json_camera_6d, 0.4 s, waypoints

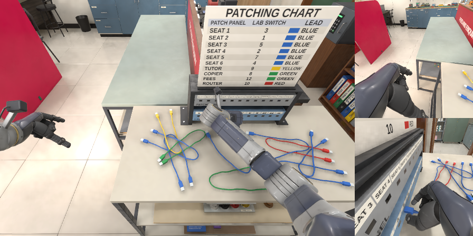R 244 -3 808, 4 9 100, 100 2 -4, 12, tips 15 28 125, 15 66 125, 6 43 74, -10 41 66, -21 39 59. L -368 44 551, 45 37 81, 53 62 -58, 72, tips 15 12 123, 15 -106 124, 6 -44 74, -10 -40 66, -21 -39 60. Base. Head 0 47. Camera 1495, 0 -68 -73
{"right": {"position": [0.244, -0.003, 0.808], "rotation": [0.028, -0.996, 0.086, 0.999, 0.024, -0.042], "gripper": 0.012, "thumb": [0.015, 0.028, 0.125], "index": [0.015, 0.066, 0.125], "middle": [0.006, 0.043, 0.074], "ring": [-0.010, 0.041, 0.066], "little": [-0.021, 0.039, 0.059]}, "left": {"position": [-0.368, 0.044, 0.551], "rotation": [0.719, -0.690, -0.083, 0.531, 0.622, -0.576], "gripper": 0.072, "thumb": [0.015, 0.012, 0.123], "index": [0.015, -0.106, 0.124], "middle": [0.006, -0.044, 0.074], "ring": [-0.010, -0.040, 0.066], "little": [-0.021, -0.039, 0.060]}, "base": [0.000, 0.000, 0.000], "head": [-0.001, 0.820]}

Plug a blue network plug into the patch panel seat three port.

{"right": {"position": [0.236, -0.001, 0.753], "rotation": [-0.027, -0.998, 0.056, 1.000, -0.027, 0.006], "gripper": 0.016, "thumb": [0.015, 0.025, 0.125], "index": [0.015, 0.068, 0.125], "middle": [0.006, 0.044, 0.074], "ring": [-0.010, 0.041, 0.066], "little": [-0.021, 0.039, 0.059]}, "left": {"position": [-0.368, 0.044, 0.551], "rotation": [0.719, -0.690, -0.083, 0.531, 0.623, -0.575], "gripper": 0.072, "thumb": [0.015, 0.012, 0.123], "index": [0.015, -0.106, 0.124], "middle": [0.006, -0.044, 0.074], "ring": [-0.010, -0.040, 0.067], "little": [-0.021, -0.039, 0.060]}, "base": [0.000, 0.000, 0.000], "head": [-0.004, 0.819]}
